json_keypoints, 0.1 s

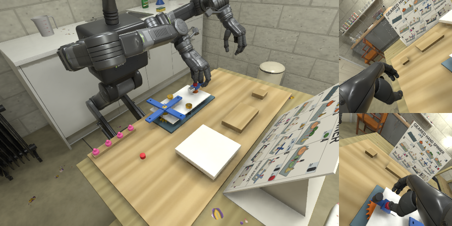R 473 98 109, -1 2 -100, 100 0 -1, 28, tips 16 27 124, 24 70 125, 6 70 125, -10 40 66, -21 39 60. L 483 337 167, 0 0 -100, -100 0 0, 35, tips 15 -22 125, 24 -72 125, 6 -72 125, -10 -40 66, -22 -40 59. Base. Camera 879 -467 519, -57 52 -64, 72 69 -8
{"right": {"points": [473.3, 95.8, 228.9, 448.4, 97.7, 109.1, 496.9, 97.9, 108.8], "thumb": [15.7, 26.7, 123.9], "index": [23.7, 70.1, 125.5], "middle": [6.0, 70.3, 124.9], "ring": [-9.9, 40.2, 66.2], "little": [-21.1, 39.2, 59.6]}, "left": {"points": [483.0, 337.1, 287.0, 455.8, 336.9, 167.0, 510.9, 336.8, 167.1], "thumb": [14.5, -21.8, 124.6], "index": [24.2, -72.2, 125.3], "middle": [6.4, -71.7, 125.2], "ring": [-10.4, -40.4, 65.7], "little": [-21.7, -39.6, 59.2]}, "base": [0.0, 0.0, 0.000]}

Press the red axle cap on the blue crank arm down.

{"right": {"points": [473.4, 96.0, 208.0, 449.9, 96.4, 88.0, 497.0, 96.4, 88.0], "thumb": [16.7, 27.7, 123.9], "index": [23.7, 70.1, 125.4], "middle": [6.0, 70.4, 124.8], "ring": [-10.0, 40.2, 65.8], "little": [-21.6, 39.5, 59.6]}, "left": {"points": [484.4, 337.8, 286.2, 456.7, 337.5, 166.2, 511.8, 337.3, 166.2], "thumb": [14.7, -21.4, 123.8], "index": [23.5, -71.4, 124.6], "middle": [6.4, -72.0, 125.0], "ring": [-10.4, -40.4, 65.9], "little": [-21.4, -39.5, 58.9]}, "base": [0.1, -0.1, 0.000]}
